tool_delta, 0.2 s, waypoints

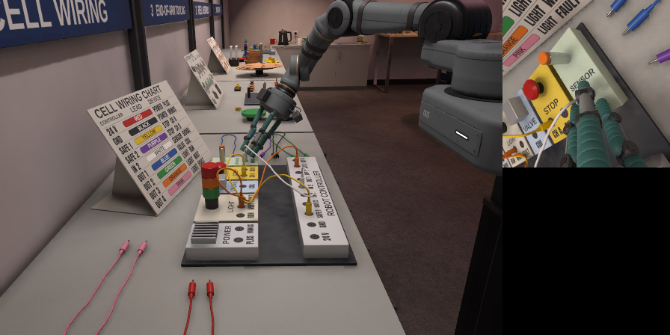R -14 403 1145, -54 79 -29, -8 30 95, 28. Base. Camera 475, -1 37 93, 100 2 0

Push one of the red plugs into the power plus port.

R501498480500500500500 B500500500
